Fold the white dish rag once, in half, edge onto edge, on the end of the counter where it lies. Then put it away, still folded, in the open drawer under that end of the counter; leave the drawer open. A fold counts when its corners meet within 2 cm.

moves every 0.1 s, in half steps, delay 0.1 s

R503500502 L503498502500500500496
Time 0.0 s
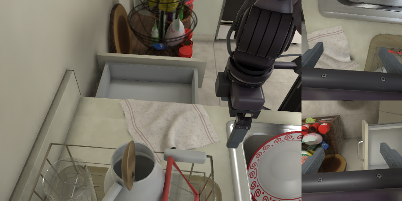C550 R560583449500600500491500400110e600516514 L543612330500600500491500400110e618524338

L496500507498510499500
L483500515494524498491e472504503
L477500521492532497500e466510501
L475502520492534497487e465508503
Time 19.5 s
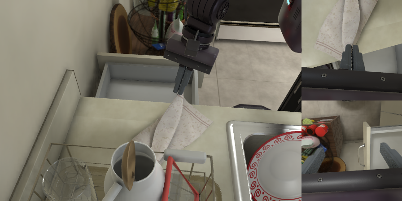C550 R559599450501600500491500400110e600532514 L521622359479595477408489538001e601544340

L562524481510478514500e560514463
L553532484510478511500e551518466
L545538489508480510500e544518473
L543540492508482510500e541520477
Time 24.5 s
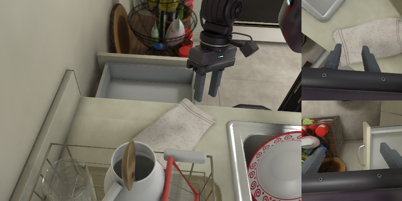C550 R560599449500600500491500400110e600532514 L536624357496595468416479450040e603536348

L485506469491528492488
L482506462489532491500
L482506462489532491487
L482504462489532491500e486508500
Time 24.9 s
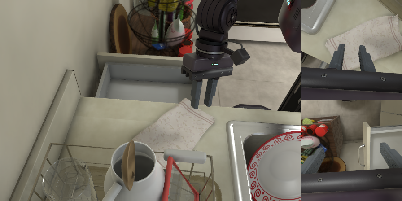C550 R560599449501600500491500400110e600532514 L532626350494593463407482468022e602536350

L481504464491532492494e483516489
L481506464491532492500e487514491
L482506462489532491494e487508498
L481506464489532491500e487512494
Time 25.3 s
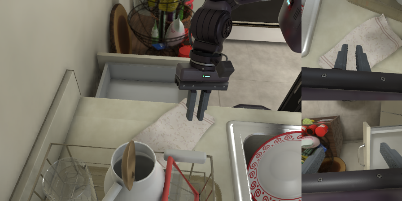C550 R560599449500600500491500400110e600532514 L528628342492590458401488493009e600538348

L480504465488532492500e488518485
L481506464488532492500e490516489
L482508465491532492491e492510495
L481512464489530491500e487516491
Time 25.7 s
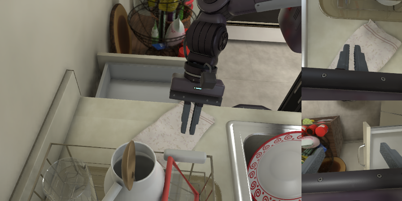C550 R560599449500600500491500400110e600532514 L523629334487588454402495518002e598541346

L477518461488530490500e481524485
L477532459486530489500e475526491
L478538460486526489500e473526494
L488524475490516493500e480520494
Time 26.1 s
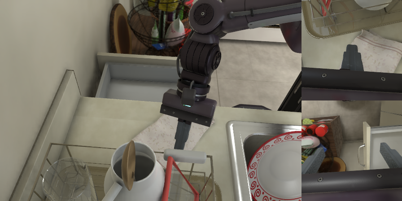C550 R560599449500600500491500400110e600532514 L517635324484585449408506540000e595545344

L497506493
hold
hold
hold
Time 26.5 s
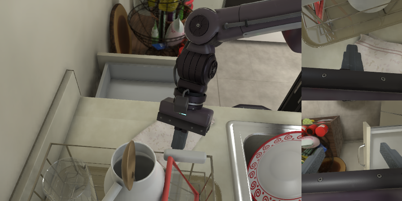C550 R560599450500600500491500400110e600532514 L516637322483583448411509544000e593547343

hold
R502500501 L503498499
hold
hold
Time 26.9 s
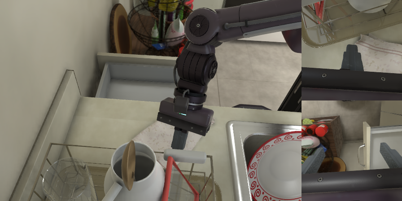C550 R560599449501600500491500400110e600532514 L516638322483583448411509544000e593547343

hold
L497518493
L494538487e480528490
L496538488e484532485
L499524497e488524490
